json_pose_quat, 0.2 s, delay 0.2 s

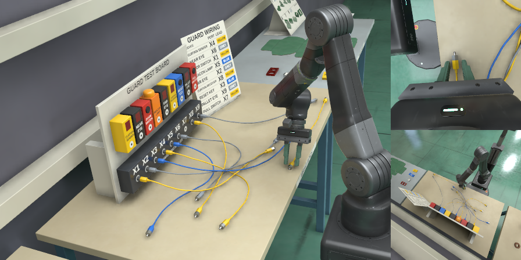R 335 -184 18, 0 38 -93, 100 -1 0, 28. Base. Camera -36 1201 914, 42 -78 -46, -90 -42 -10
{"arm": {"position": [0.335, -0.184, 0.018], "rotation": [0.135, -0.697, -0.691, -0.137], "gripper": 0.028}, "base": [0.000, 0.000, 0.000]}

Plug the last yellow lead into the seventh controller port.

{"arm": {"position": [0.335, -0.183, 0.018], "rotation": [0.136, -0.696, -0.692, -0.137], "gripper": 0.000}}
